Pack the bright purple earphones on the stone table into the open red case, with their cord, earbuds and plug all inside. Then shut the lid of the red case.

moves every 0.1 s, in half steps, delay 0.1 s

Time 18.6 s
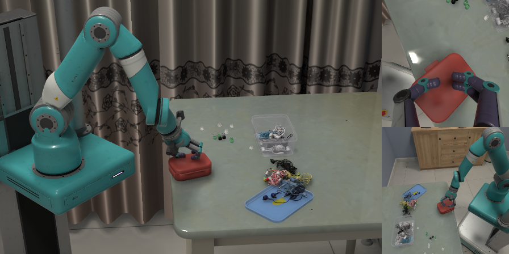C527 R493731654535585540593474473017t500485607i510516609m490517610e442625634

R500470500t500473505i500520507m500520506
R494442501t500473511i500526514m500525514
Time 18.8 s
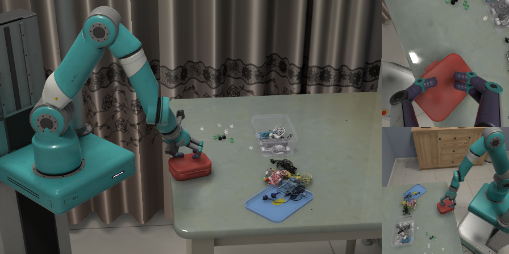C527 R494729654535585540593474473033t500475609i510522609m490523610e441625634

R485422496t500477511i500525512m500524512
R466414494t500477509i500528507m500528507
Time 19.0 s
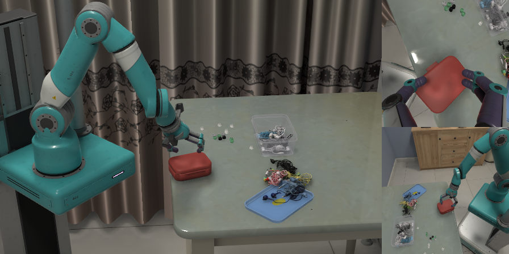C527 R493723654536585539593474473067t500458616i510539619m490539619e436622635

R454418490t500485505i500517502m500517502
R454434492t500489501i500511500m500512500
